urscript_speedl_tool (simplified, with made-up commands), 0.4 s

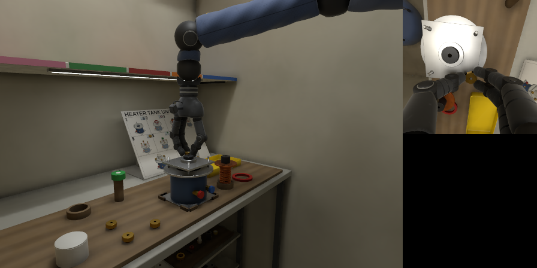R -41 189 777, 0 100 0, -77 0 63, 15, tips 0 -20 176, 15 17 178, -15 19 178. Base. Camera 344, 0 17 99, 100 -1 0

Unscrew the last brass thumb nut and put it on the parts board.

speedl(in_tool([-0.003, -0.001, -0.001, 0.01, -0.01, -1.86]), a=5)
rq_move(255)
set_thumb([0.000, 0.013, -0.007])
set_index([0.000, -0.011, -0.006])
set_middle([0.000, -0.009, -0.005])
set_base([0.000, 0.000, 0.000])
